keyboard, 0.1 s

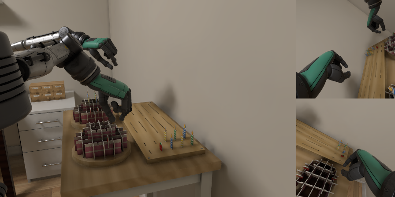R -88 236 630, 2 99 15, 98 -5 21, 2, tips 15 35 124, 16 59 125, 6 43 74, -9 40 65, -22 39 60. L -137 136 929, 60 80 -3, -65 51 57, 4, tips 15 -33 124, 16 -61 126, 6 -44 74, -10 -40 66, -21 -39 59. Base. Camera 355, 0 28 96, 100 1 0

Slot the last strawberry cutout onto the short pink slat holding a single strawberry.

R> d20 f4 w4 x1
